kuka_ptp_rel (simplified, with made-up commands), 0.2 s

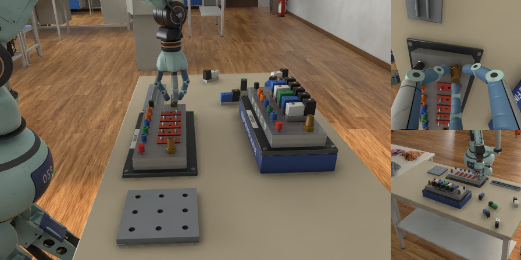R joints -29 26 107 -7 40 59, 398 230 897, 0 -1 -100, 91 -42 0, 28, tips 0 -22 147, 19 11 146, -19 11 146. Torso joints 255. Base. Camera 381 -812 1294, 7 89 -44, 100 -9 -2

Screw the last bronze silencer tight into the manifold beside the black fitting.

PTP_REL {A1 0.03, A2 -0.03, A3 0.10, A4 -0.08, A5 -0.20, A6 -21.88}
GRIP(28.6)
